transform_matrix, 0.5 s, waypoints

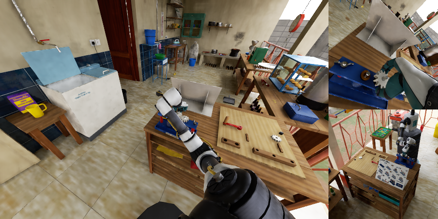R 444 -500 962, -2 -3 -100, 26 -96 3, 46, tips 14 14 124, 24 74 125, 7 76 124, -11 43 56, -22 42 51. Base. Head -40 36. Camera 86 -61 1432, 59 -52 -62, -64 -76 3
matrix: 0.965 0.263 -0.021 0.444 0.262 -0.964 -0.032 -0.500 -0.028 0.026 -0.999 0.962; gripper: 0.046; thumb: 0.014 0.014 0.124; index: 0.024 0.074 0.125; middle: 0.007 0.076 0.124; ring: -0.011 0.043 0.056; little: -0.022 0.042 0.051
base: 0.000 0.000 0.000
head: -0.700 0.620

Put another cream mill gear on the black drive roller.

matrix: 0.968 0.250 -0.021 0.443 0.249 -0.968 -0.030 -0.500 -0.028 0.024 -0.999 0.958; gripper: 0.031; thumb: 0.015 0.033 0.122; index: 0.023 0.066 0.124; middle: 0.005 0.067 0.123; little: -0.022 0.042 0.050
